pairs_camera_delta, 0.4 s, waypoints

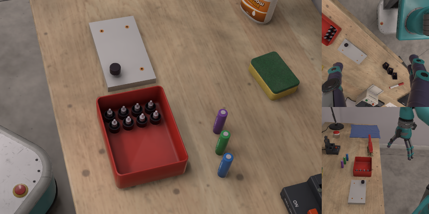R -256 -294 769, -8 57 82, -88 -43 21, 106, tips 0 -63 122, 10 62 123, -10 62 123. Camera 832, 8 -57 -82

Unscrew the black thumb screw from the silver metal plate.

position x=+9 y=+6 z=+6 rotation rx=+0.3 ry=-2.0 rz=-2.9 grip=-16 thumb thumb_x=+0 thumb_y=+12 thumb_z=+0 index index_x=+0 index_y=-12 index_z=+0 middle middle_x=+0 middle_y=-12 middle_z=+0
